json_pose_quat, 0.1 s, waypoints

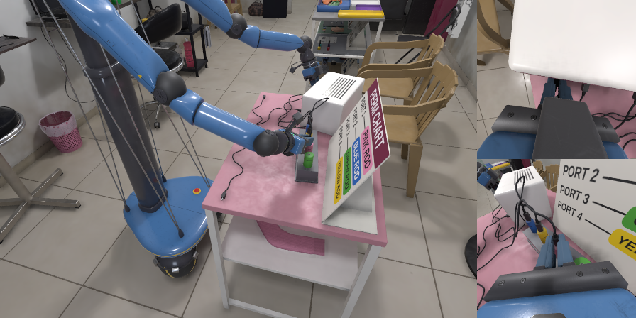R 703 -39 897, 44 80 -41, 88 -48 1, 11. L 673 448 844, 40 -11 -91, -25 -97 0, 11. Base. Camera 783 -853 1478, -30 71 -64, 94 35 -5
{"right": {"position": [0.703, -0.039, 0.897], "rotation": [0.274, -0.721, -0.433, -0.468], "gripper": 0.011}, "left": {"position": [0.673, 0.448, 0.844], "rotation": [0.027, 0.969, -0.125, 0.210], "gripper": 0.011}, "base": [0.000, 0.000, 0.000]}

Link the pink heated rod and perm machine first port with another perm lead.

{"right": {"position": [0.703, -0.038, 0.883], "rotation": [0.274, -0.727, -0.430, -0.460], "gripper": 0.000}, "left": {"position": [0.683, 0.445, 0.843], "rotation": [0.028, 0.968, -0.124, 0.214], "gripper": 0.000}}
